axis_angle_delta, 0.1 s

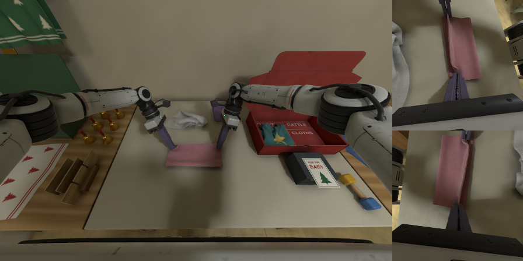R 497 -112 28, -36 21 -91, 93 -1 -37, 3. L 493 117 26, -34 -38 -86, -93 1 37, 3. Base. Head 0 50. Camera 147 0 553, 64 0 -77, 0 -100 0

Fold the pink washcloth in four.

right position: 0.0 0.0 0.0; rotation: -0.06 1.00 -0.02 0.1; gripper: 1.7
left position: 0.0 0.0 0.0; rotation: 0.00 1.00 0.00 0.5; gripper: 0.9
base: 0.0 0.0 0.0
head: 0.0 -0.1
